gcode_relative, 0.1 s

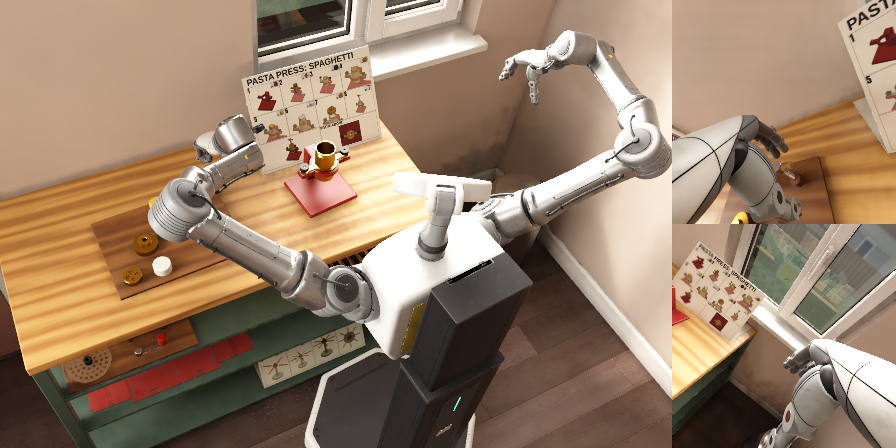R 384 -544 347, 0 0 -100, 100 0 0, 104, tips 9 -10 133, 25 112 135, 7 113 135, -11 113 131. L 648 264 184, -1 0 -100, -95 -30 1, 67, tips 12 -9 134, 25 -93 136, 7 -92 135, -11 -43 71. Base. Camera -575 711 1554, 51 -36 -78, -51 -86 6

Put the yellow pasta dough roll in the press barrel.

T2 G91 G1 X7.2 Y24.8 Z-8.1 A0.0 B0.0 C0.0 S67.5
